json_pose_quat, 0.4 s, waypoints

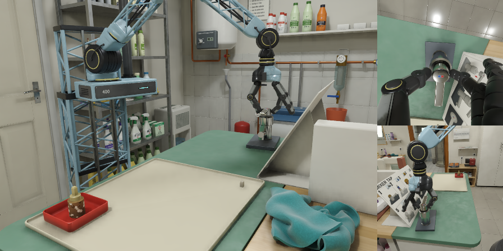R 739 372 1005, 3 1 -100, 92 40 3, 37, tips 0 -31 175, 30 99 175, 0 30 178, -30 102 174. Camera 1378 -645 1216, -72 65 -23, 68 74 -2
{"arm": {"position": [0.739, 0.372, 1.005], "rotation": [0.007, 0.547, 0.837, 0.012], "gripper": 0.037, "thumb": [0.000, -0.031, 0.175], "index": [0.030, 0.099, 0.175], "middle": [0.000, 0.030, 0.178], "ring": [-0.030, 0.102, 0.174]}}

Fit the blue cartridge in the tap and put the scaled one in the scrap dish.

{"arm": {"position": [0.739, 0.372, 1.071], "gripper": 0.069, "thumb": [0.000, -0.049, 0.176], "index": [0.030, 0.122, 0.159], "middle": [0.000, 0.046, 0.179], "ring": [-0.030, 0.117, 0.164]}}
